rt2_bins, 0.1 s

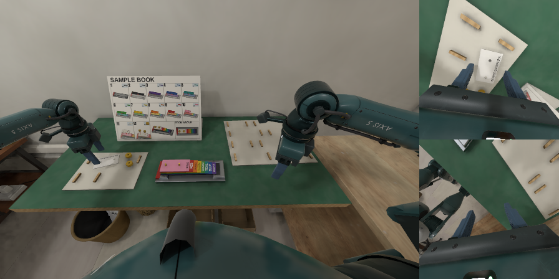R 327 -253 1027, 0 0 -100, 80 -60 0, 66. L 549 376 934, 0 0 -100, 99 16 0, 66. Base. Camera 111 -13 1368, 72 -11 -68, -16 -99 0

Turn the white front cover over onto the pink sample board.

0 128 128 128 128 128 128 102 128 128 126 128 128 128 102 128 128 128
